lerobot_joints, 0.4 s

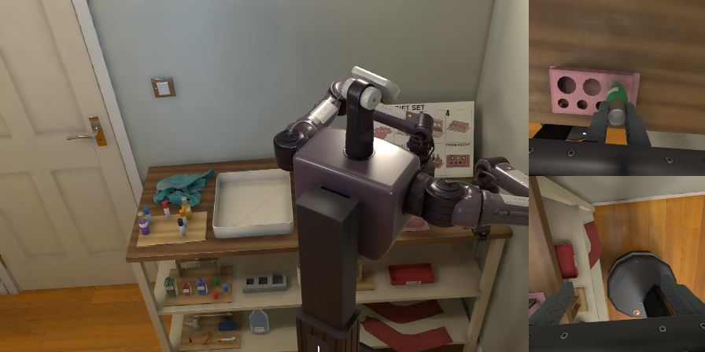R joints 81 67 -97 124 -78 -12 20, 359 -258 144, 0 0 -100, -81 -58 -1, 110. L joints 94 5 -115 76 -66 9 18, 506 -2 130, 0 0 -100, 59 -81 1, 19. Torso joints 811. Base. Camera -945 -507 1440, 60 50 -63, 58 -81 -9
{"right_j1.pos": 80.6, "right_j2.pos": 67.1, "right_j3.pos": -97.2, "right_j4.pos": 124.1, "right_j5.pos": -78.3, "right_j6.pos": -12.2, "right_j7.pos": 20.3, "right_grip.pos": 100, "left_j1.pos": 93.8, "left_j2.pos": 5.2, "left_j3.pos": -115.2, "left_j4.pos": 76.0, "left_j5.pos": -66.2, "left_j6.pos": 9.2, "left_j7.pos": 17.9, "left_grip.pos": 18, "t1.pos": 810.9, "forward.pos": 0.0, "left.pos": 0.0, "turn_left.pos": 0.0}

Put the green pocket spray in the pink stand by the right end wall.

{"right_j1.pos": 80.6, "right_j2.pos": 67.1, "right_j3.pos": -97.2, "right_j4.pos": 124.0, "right_j5.pos": -78.3, "right_j6.pos": -12.2, "right_j7.pos": 20.3, "right_grip.pos": 100, "left_j1.pos": 90.9, "left_j2.pos": 4.2, "left_j3.pos": -116.6, "left_j4.pos": 73.6, "left_j5.pos": -64.2, "left_j6.pos": 7.8, "left_j7.pos": 17.0, "left_grip.pos": 10, "t1.pos": 810.9, "forward.pos": 0.0, "left.pos": 0.1, "turn_left.pos": 0.0}
